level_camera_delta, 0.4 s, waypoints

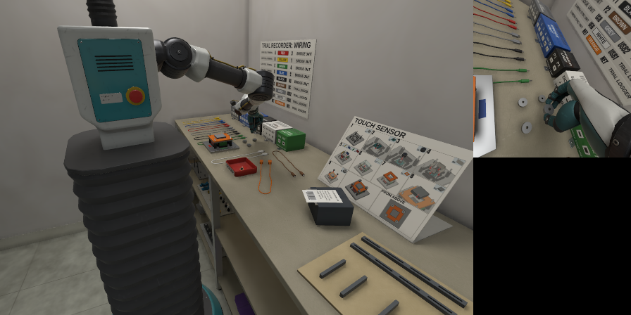R 89 443 1372, 1 100 1, 35 -1 94, 17, tips 15 29 124, 24 62 126, 6 61 125, -10 42 56, -22 41 51. Base. Camera 534, 0 41 91, 100 1 0

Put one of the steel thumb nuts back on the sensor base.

R386487524499465501485t502513496i498491497m500496498r500501500l500500500 B500500500
